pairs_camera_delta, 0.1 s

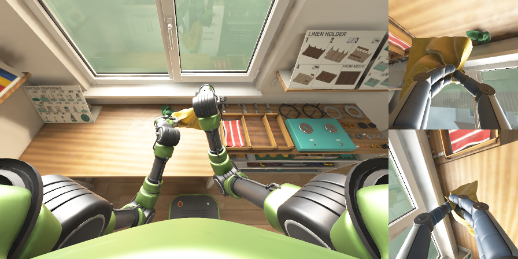R 58 -134 667, 6 7 100, -11 99 -7, 0, tips 0 -3 144, 12 1 146, -12 4 147. L -119 -57 735, 22 -26 94, -92 -38 11, 0, tips 0 8 146, 12 -5 146, -12 -7 147. Base. Head 0 58. Camera 1690, 0 -53 -85

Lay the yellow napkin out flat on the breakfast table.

R: position x=+0 y=+0 z=+0 grip=+1 thumb thumb_x=+0 thumb_y=+27 thumb_z=-19 index index_x=+0 index_y=-23 index_z=-14 middle middle_x=+0 middle_y=-24 middle_z=-14 | L: position x=-2 y=+3 z=+0 rotation rx=+0.0 ry=+0.2 rz=+0.2 grip=+38 thumb thumb_x=+0 thumb_y=+25 thumb_z=+0 index index_x=+0 index_y=-25 index_z=+1 middle middle_x=+0 middle_y=-25 middle_z=+0 | base forward=+0 left=+0 turn_left=+0.0
